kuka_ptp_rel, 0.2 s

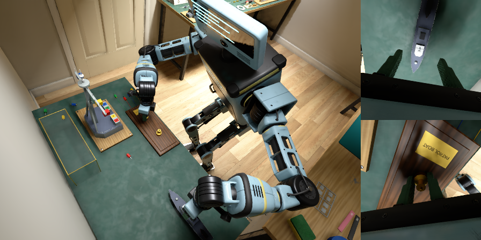R joints 100 20 -73 100 69 -102 108, 490 -57 35, 0 0 -100, -56 -83 0, 27. L joints 114 75 -72 101 -91 99 -47, 482 462 141, 0 0 -100, 96 29 0, 74. Torso joints 298. Base. Camera 710 538 889, -36 -48 -80, -90 40 17

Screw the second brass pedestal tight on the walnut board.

R: PTP_REL {A1 -0.01, A2 0.00, A3 0.01, A4 0.00, A5 -0.01, A6 -0.01, A7 0.09}
R: GRIP(52.8)
